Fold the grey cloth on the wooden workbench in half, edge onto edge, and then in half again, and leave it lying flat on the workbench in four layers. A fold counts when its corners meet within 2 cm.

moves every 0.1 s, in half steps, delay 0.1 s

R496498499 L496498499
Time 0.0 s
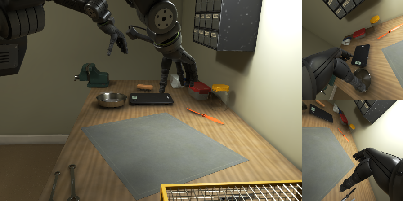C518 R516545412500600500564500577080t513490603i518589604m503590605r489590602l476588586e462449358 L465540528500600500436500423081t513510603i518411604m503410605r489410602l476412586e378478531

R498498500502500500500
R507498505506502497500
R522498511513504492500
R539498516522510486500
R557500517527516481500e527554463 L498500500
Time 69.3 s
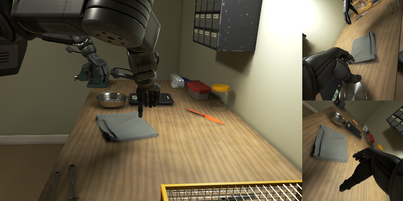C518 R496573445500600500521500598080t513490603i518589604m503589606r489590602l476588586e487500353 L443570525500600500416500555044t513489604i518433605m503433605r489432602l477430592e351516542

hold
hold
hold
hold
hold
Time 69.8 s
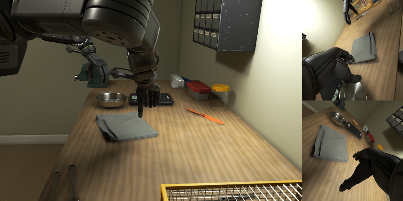C518 R496573445500600500521500598080t513490603i518589604m503589606r489590602l476588586e487500353 L443570525500600500416500555044t513489604i518433605m503433605r489432602l477430592e351516542

done
